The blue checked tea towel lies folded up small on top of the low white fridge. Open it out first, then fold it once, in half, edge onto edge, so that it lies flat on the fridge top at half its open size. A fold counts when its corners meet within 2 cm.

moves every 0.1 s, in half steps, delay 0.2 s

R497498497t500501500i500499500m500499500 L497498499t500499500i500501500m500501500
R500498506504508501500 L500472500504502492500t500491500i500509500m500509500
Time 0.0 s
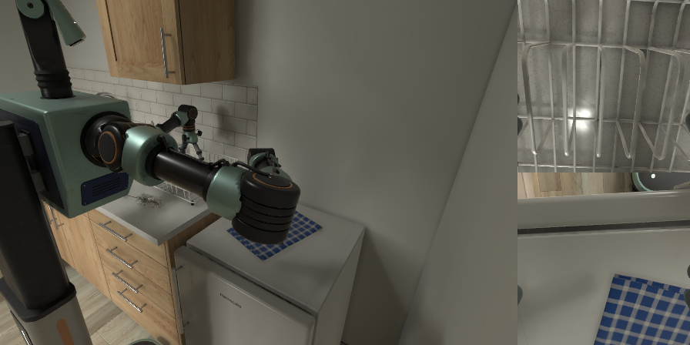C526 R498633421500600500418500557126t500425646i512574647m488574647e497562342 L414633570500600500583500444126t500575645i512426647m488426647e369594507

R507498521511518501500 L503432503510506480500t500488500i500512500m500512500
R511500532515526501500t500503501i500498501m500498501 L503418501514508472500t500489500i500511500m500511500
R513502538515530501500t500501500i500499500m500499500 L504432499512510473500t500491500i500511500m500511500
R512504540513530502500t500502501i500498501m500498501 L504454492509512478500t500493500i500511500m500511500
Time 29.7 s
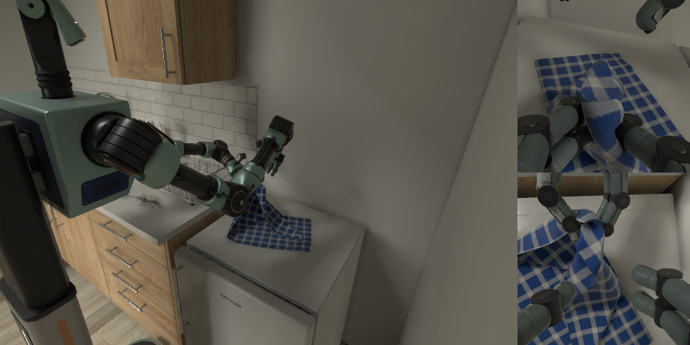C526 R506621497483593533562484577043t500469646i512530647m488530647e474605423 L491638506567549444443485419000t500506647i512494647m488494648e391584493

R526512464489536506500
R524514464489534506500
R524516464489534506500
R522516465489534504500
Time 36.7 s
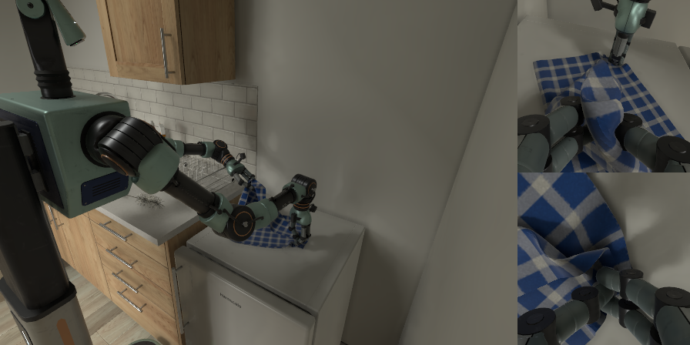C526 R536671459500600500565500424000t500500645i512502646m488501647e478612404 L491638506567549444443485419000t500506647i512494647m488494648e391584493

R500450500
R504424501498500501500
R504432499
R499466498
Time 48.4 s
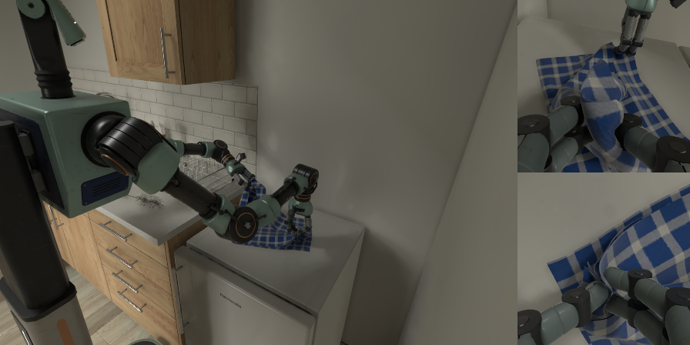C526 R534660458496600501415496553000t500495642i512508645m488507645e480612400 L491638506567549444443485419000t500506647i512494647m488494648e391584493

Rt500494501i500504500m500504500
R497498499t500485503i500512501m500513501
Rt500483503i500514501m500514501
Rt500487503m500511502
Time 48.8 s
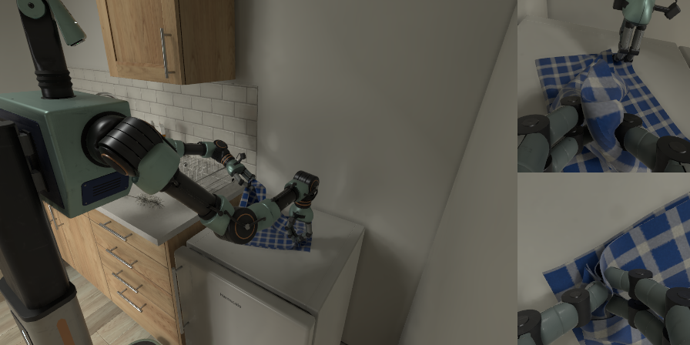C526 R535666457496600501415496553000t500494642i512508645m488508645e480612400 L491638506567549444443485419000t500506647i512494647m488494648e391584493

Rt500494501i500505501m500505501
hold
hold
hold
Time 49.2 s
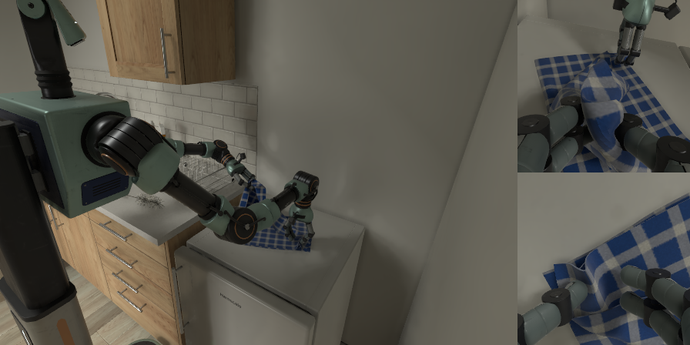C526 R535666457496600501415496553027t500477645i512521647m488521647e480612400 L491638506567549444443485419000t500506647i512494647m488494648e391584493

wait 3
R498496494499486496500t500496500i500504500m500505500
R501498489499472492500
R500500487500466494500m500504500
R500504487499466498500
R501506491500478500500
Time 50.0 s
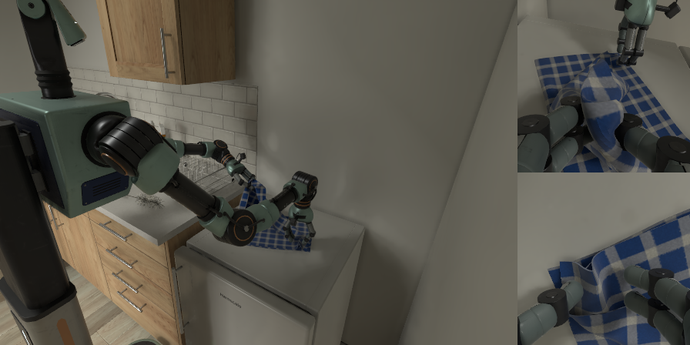C526 R535666456499600500411499545032t500475645i512524647m488524647e479613399 L491638506567549444443485419000t500506647i512494647m488494648e391584493

R499508496
hold
R496500501
hold
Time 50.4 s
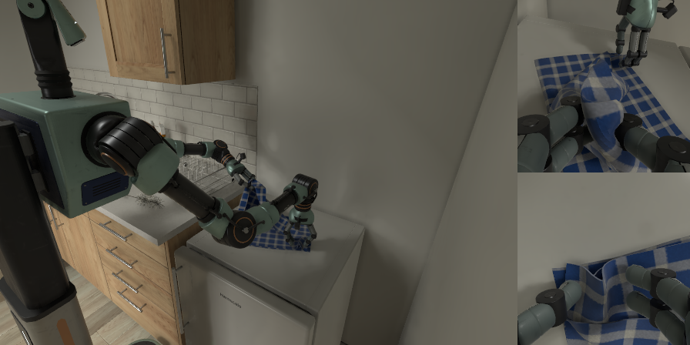C526 R536668454500600500404500529035t500473645i512525647m488526647e479613398 L491638506567549444443485419000t500506647i512494647m488494648e391584493

hold
R497494499
R497492499t500504500i500495500m500496500
R497492499t500505500i500494500m500495500
Rt500505500m500495500
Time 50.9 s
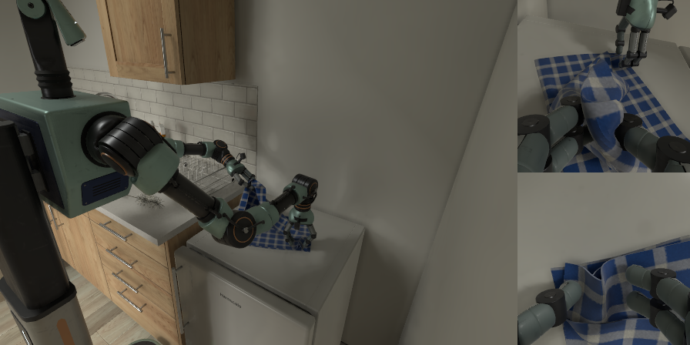C526 R536668454500600500404500530035t500474645i512525647m488526647e479613398 L491638506567549444443485419000t500506647i512494647m488494648e391584493

Rt500505500i500494500m500495500
Rt500505500i500494500m500495500
Rt500505500i500494500m500495500
Rt500505500i500494500m500495500
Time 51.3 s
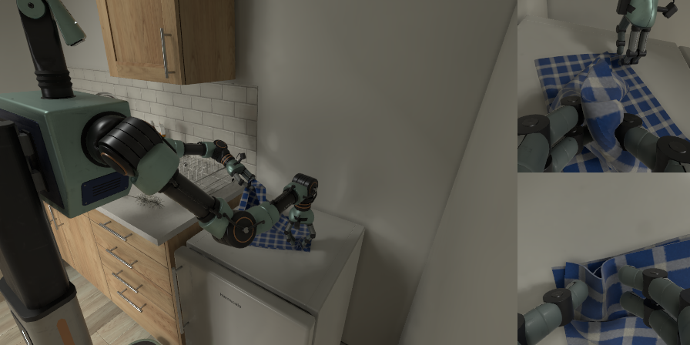C526 R536668454500600500404500530022t500480645i512518647m488520647e479613398 L491638506567549444443485419000t500506647i512494647m488494648e391584493

Rt500505500i500494500m500495500
Rt500505500i500494500m500495500
Rt500505500i500494500m500495500
Rt500505500i500494500m500495500
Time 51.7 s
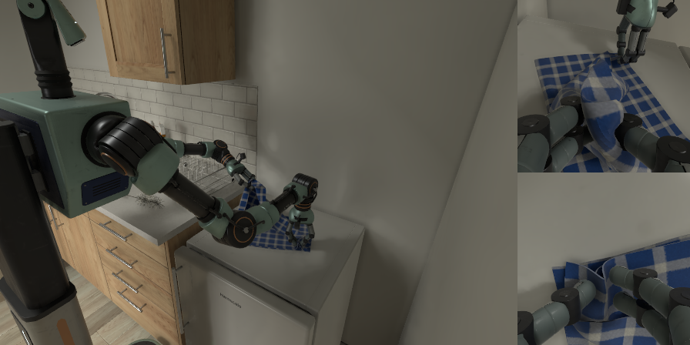C526 R536668454500600500404500530011t500485645i512512647m488515647e479613398 L491638506567549444443485419000t500506647i512494647m488494648e391584493

Rt500505500i500494500m500495500
Rt500505500i500494499m500494500
Rt500505500i500494499m500494500
Rt500506500m500494500
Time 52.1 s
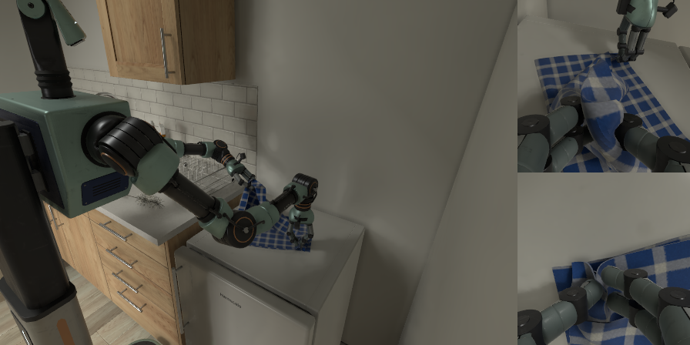C526 R536668454500600500404500530000t500491646i512506647m488509647e479613398 L491638506567549444443485419000t500506647i512494647m488494648e391584493

Rt500502499m500493499
Rt500508496i500492496m500494497
Rt500517492i500484493m500487494
Rt500525486i500479489m500482490
Rt500526485i500478488m500481489
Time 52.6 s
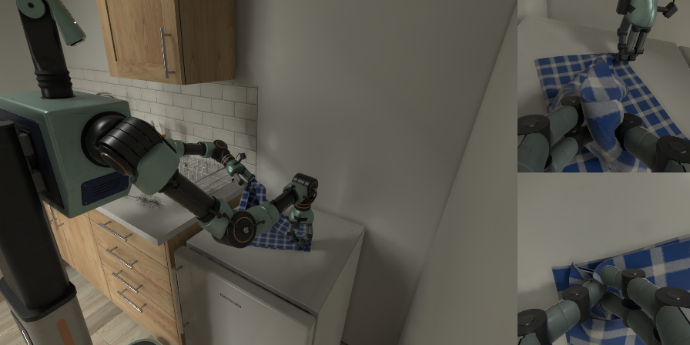C526 R536667454500600500404500530000t500491647i512505648m488505648e479613398 L491638506567549444443485419000t500506647i512494647m488494648e391584493

R497496499
R496486499m500481490
R496470499
R495448504
R496434506
R495454504
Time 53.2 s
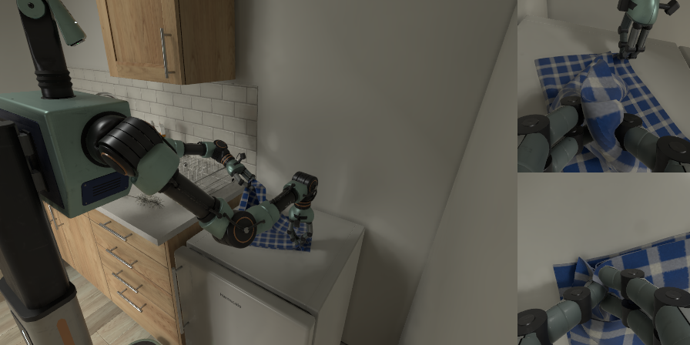C526 R535665454500600500404500530000t500493646i512504648m488504647e479613397 L491638506567549444443485419000t500506647i512494647m488494648e391584493

R496482499
hold
hold
hold
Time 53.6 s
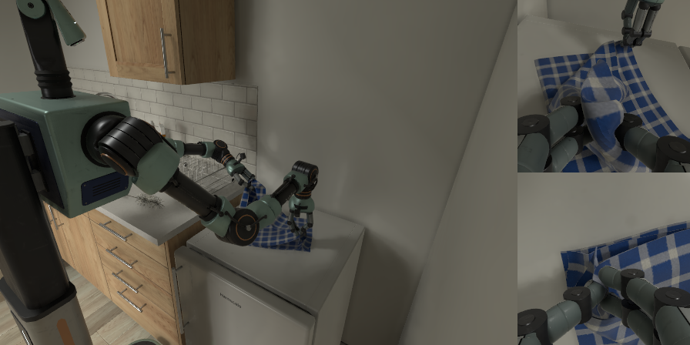C526 R535656455500600500404500530000t500493646i512504648m488504647e481612398 L491638506567549444443485419000t500506647i512494647m488494648e391584493

hold
hold
hold
hold
hold
hold
hold
hold
hold
hold
hold
hold
hold
hold
hold
hold
R497496499
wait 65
R502464495508498499500 L493476498496498495500
R508430491516496499500 L491458499492498490500
R513410487521494499500 L489446499493500486500
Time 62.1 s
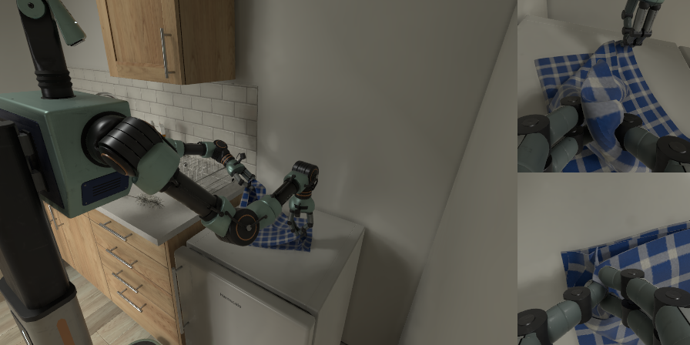C526 R535656455500600500404500530000t500493646i512504648m488504647e481612398 L491638506567549444443485419000t500506647i512494647m488494648e391584493

R513404489523490500500 L492438501492500484500
R516400490523490499500 L494436502490500482500
R516398492520490497500 L495436504490500482500
R515398495520490497500 L494432506492502482500
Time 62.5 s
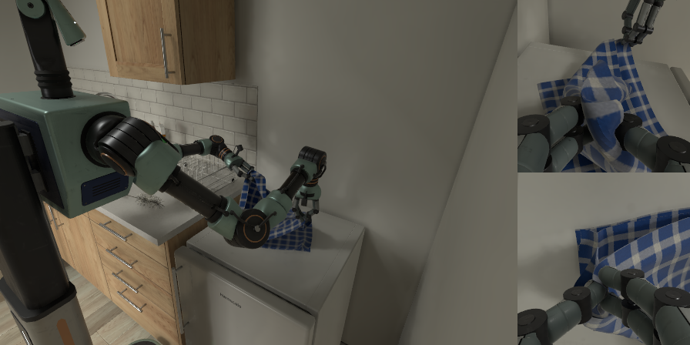C526 R538637453500599516403496524000t500493646i512504648m488504647e487607389 L491626506572539442443486419000t500506647i512494647m488494648e388593489

R513398495522490497500 L492430507493500479500
R513398494522490497500 L492428507493498479500
R513400494522492497500 L493428504493498481500
R513398495524494496500 L494424506495498480500
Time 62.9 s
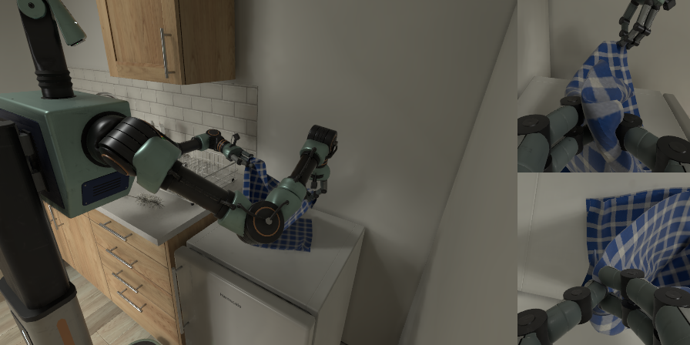C526 R542616453501595531401496516000t500493646i512504648m488504647e495597380 L490612508576525440441489420000t500506647i512494647m488494648e386595489

R512400498524494496500 L494424508495498480500
R512402498524494496500 L496424508495496480500
R513400500526496495500 L497420510497494480500
R515400499526498495500 L499418509497494480500
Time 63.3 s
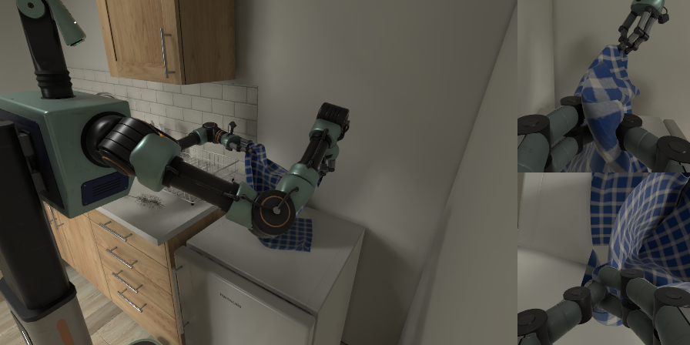C526 R545598452502590544401496511000t500493646i512504648m488504647e501587374 L490598509579514441441494420000t500506647i512494647m488494648e385596489

R515400501528500495500 L499414511499494479500
R516400505530500496500 L503410514499492479500
R518400509532500495500 L506408517499488477500
R518400511534500495500 L507408519499486477500
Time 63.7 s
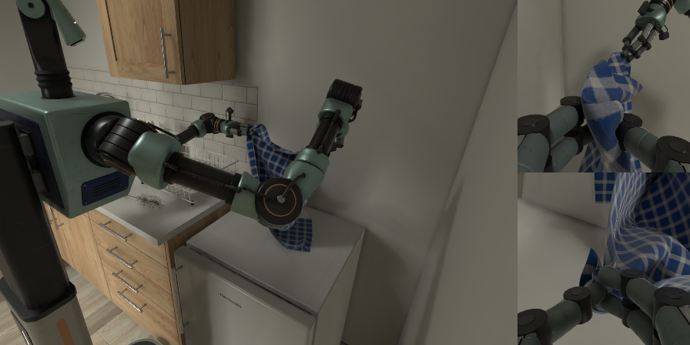C526 R550574453504578563400498509000t500493646i512504648m488504647e504578370 L491578512583499445445502417000t500506647i512494647m488494648e386595490

R519400512534502495500 L507406521496486476500
R520402516536502494500 L510408522496486476500
R520406521536502494500 L510410524494484477500
R519412523536502494500 L511414526492482477500
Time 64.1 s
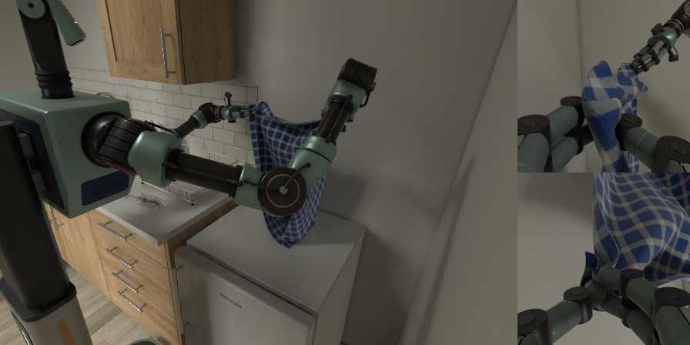C526 R555553456507560580400500509000t500493646i512504648m488504647e506572371 L493558517587484453454508412000t500506647i512494647m488494648e387592491

R518416528537502496500 L512418530492480475500
R522418533537502496500 L516420535490478476500
R524422538537504496500 L521426542487476479500
R524432540533506497500 L521436542484476484500
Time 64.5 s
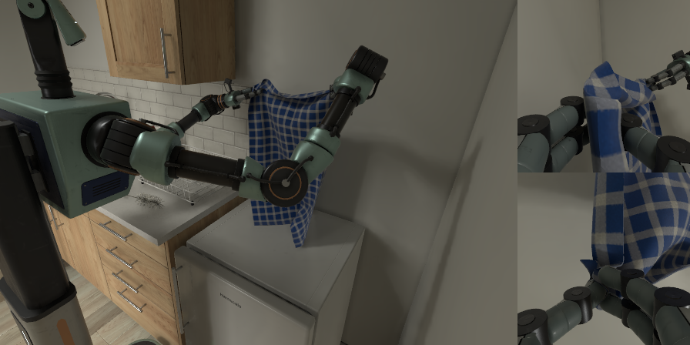C526 R560534462510537592401501510000t500493646i512504648m488504647e507569376 L497540523588467466467510406000t500506647i512494647m488494648e390587492

R519448536527506499500 L517454537486480490500
R515458533523506500500 L514462529489482493500
R514464529519506500500 L514466527490484495500
R515464531519506500500 L512464528490482495500
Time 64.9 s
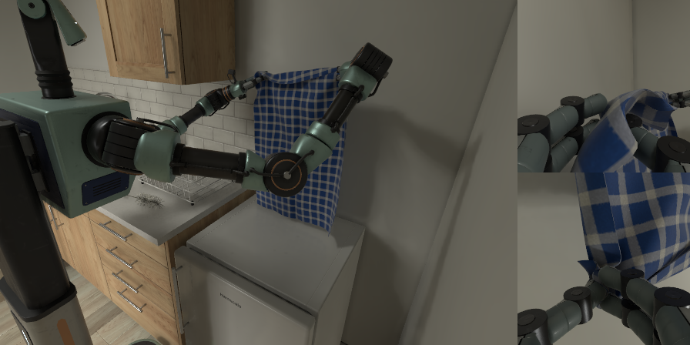C526 R565521470513516598401499514000t500493646i512504648m488504647e508567385 L502529532588456483483503402000t500506647i512494647m488494648e393581493

R515466533520506502500 L510464530490480497500
R515468533520508502500 L511466532491480499500
R516466535520508502500 L511462532491480499500
R511472526515506501500 L507472525494484500500
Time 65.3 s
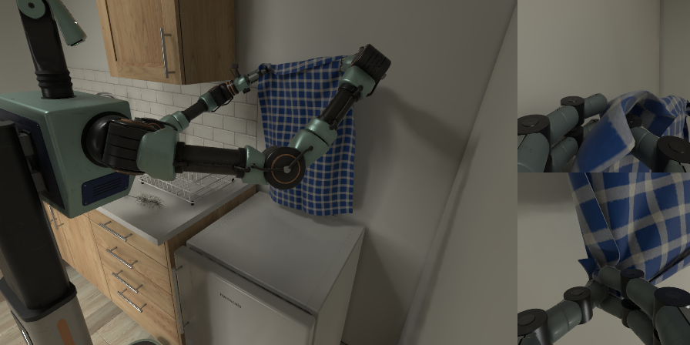C526 R570514477517503598402496517000t500493646i512504648m488504647e507566392 L506521539588453498496497400000t500506647i512495647m488494648e395575493

L499484511
R497494499
hold
hold
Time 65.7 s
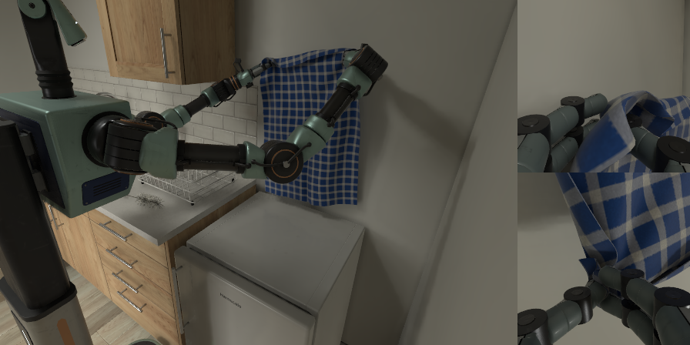C526 R572510482520495598402494520000t500494646i512504648m488504647e506565398 L508517544588454507504493400000t500506647i512495647m488494648e396569493

hold
R496498499
hold
hold
